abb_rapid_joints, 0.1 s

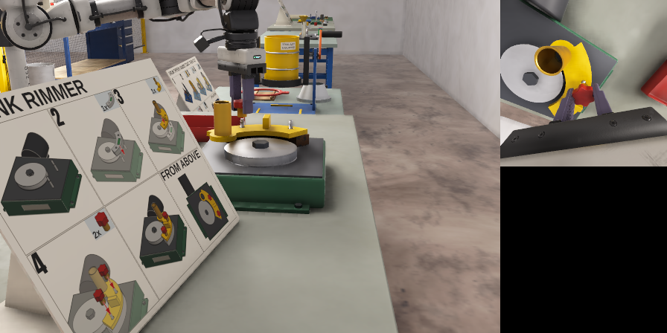R joints -33 99 89 93 -99 -90 -102, 768 -130 137, 1 0 -100, -67 74 -1, 32. Torso joints 662. Base. Camera 929 -1251 369, -12 94 -31, 99 13 -1
MoveAbsJ [-33.2,99.2,88.9,93.2,-99.0,-90.2,-102.1], vmax, fine, tool0;
g_MoveTo 31.8;
Set_torso [662.0];
Set_base [0.0,0.0,0.0];

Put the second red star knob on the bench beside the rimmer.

MoveAbsJ [-33.2,99.6,89.3,93.1,-99.4,-89.8,-102.0], vmax, fine, tool0;
g_MoveTo 0.0;
Set_base [0.1,0.0,0.0];
